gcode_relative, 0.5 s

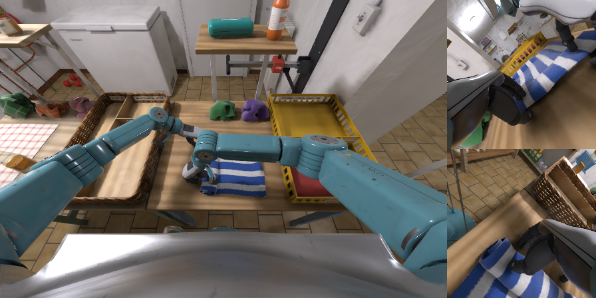R 342 84 22, 0 -30 -95, 0 95 -30, 37, tips 15 21 124, 21 73 125, 4 73 125. L 503 87 23, 0 -31 -95, 0 95 -31, 36, tips 15 -22 124, 21 -73 126, 4 -73 125. Base. Head 0 57. Camera 127 0 581, 54 0 -84, 0 -100 0

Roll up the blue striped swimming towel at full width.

T1 G91 G1 X-0.6 Y-7.9 Z-0.5 A-7.2 B0.0 C0.0 S24.7
T1 M100 (thumb) 0.0 5.7 0.3
T1 M100 (index) 0.0 -6.6 0.2
T1 M100 (middle) 0.0 -8.1 0.1
T2 G91 G1 X-0.3 Y-7.8 Z-0.1 A-6.5 B0.0 C0.0 S21.5
T2 M100 (thumb) 0.3 -7.1 -0.3
T2 M100 (index) 0.1 9.0 0.2
T2 M100 (middle) 0.0 8.7 -0.1
